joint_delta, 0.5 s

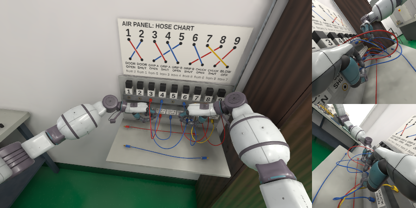R joints 81 23 -58 60 114 -76 -82, 817 -11 172, 6 35 -94, -25 91 32, 0, tips 25 44 134, 27 71 136, 9 56 78. L joints 48 39 -31 83 105 -44 -62, 807 190 100, 35 -48 -80, -42 68 -60, 0, tips 25 -44 133, 27 -71 136, 9 -56 78. Torso joints 537. Base. Camera 276 -102 708, 70 35 -63, 48 -88 4

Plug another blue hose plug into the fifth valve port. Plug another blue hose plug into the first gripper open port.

R500500500499500500500501t500504499i501495498m500500500 L507500501492505488500500t500497499i500505497m500500500 B500500500
